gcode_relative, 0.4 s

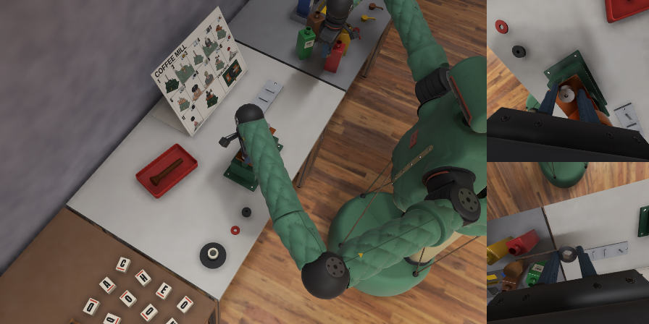R 509 -303 241, 0 0 -100, 38 93 0, 33. L 742 134 140, 0 1 -100, 39 -92 0, 36. Camera 690 898 1384, 4 -51 -86, -99 -15 4

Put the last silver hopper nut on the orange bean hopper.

T1 G91 G1 X-0.2 Y0.7 Z0.2 A0.0 B0.0 C0.0 S0.4
T2 G91 G1 X-1.0 Y1.0 Z2.3 A-0.1 B0.1 C2.6 S36.1
